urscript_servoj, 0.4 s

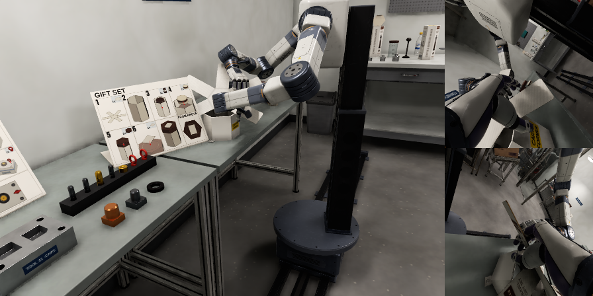R joints 46 8 -58 96 81 -86 -63, 377 115 978, 3 17 -99, -68 73 11, 13, tips 15 34 124, 24 65 125, 6 59 126, -10 41 65, -21 40 59. L joints 11 64 -37 102 -40 73 56, 343 205 946, 5 -68 -73, 45 67 -59, 88, tips 15 5 124, 24 -98 126, 7 -98 125, -10 -41 66, -21 -39 59. Torso joints 784. Base. Camera 114 1513 1327, 23 -89 -39, -97 -23 -5
servoj([0.7975, 0.1386, -1.0149, 1.6842, 1.4132, -1.4972, -1.0986]) # right
rq_move(220) # right
set_thumb([0.015, 0.034, 0.124]) # right
set_index([0.024, 0.065, 0.125]) # right
set_middle([0.006, 0.059, 0.126]) # right
set_ring([-0.010, 0.041, 0.065]) # right
set_little([-0.021, 0.040, 0.059]) # right
servoj([0.1965, 1.1256, -0.6538, 1.7743, -0.6936, 1.2798, 0.9714]) # left
rq_move(21) # left
set_thumb([0.015, 0.005, 0.124]) # left
set_index([0.024, -0.098, 0.126]) # left
set_middle([0.007, -0.098, 0.125]) # left
set_ring([-0.010, -0.041, 0.066]) # left
set_little([-0.021, -0.039, 0.059]) # left
set_torso([0.784])
set_base([0.000, 0.000, 0.0000])

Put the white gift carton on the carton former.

rq_move(221) # right
set_thumb([0.015, 0.034, 0.125]) # right
set_little([-0.021, 0.040, 0.058]) # right
servoj([0.2117, 1.0784, -0.6817, 1.7536, -0.7335, 1.2710, 0.9768]) # left
rq_move(22) # left
set_index([0.024, -0.098, 0.125]) # left
set_middle([0.007, -0.099, 0.125]) # left
set_little([-0.021, -0.040, 0.059]) # left
